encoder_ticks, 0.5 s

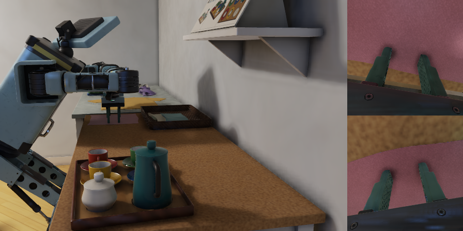R joints 125 11 -93 117 -91 87 17, 361 18 13, 0 0 -100, -100 3 0, 40. L joints 123 55 -92 138 87 -89 -9, 367 209 13, 0 0 -100, -100 3 0, 40. Torso joints 282. Base. Camera 335 -1682 378, 19 96 -20, 98 -19 0
3475,2171,985,3376,1014,3036,2247,40,3449,2678,1004,3619,3037,1037,1947,40,282,0,0,2048

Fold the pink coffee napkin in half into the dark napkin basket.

3472,2171,980,3375,1008,3033,2246,34,3444,2681,1001,3618,3031,1044,1942,34,281,0,0,2048
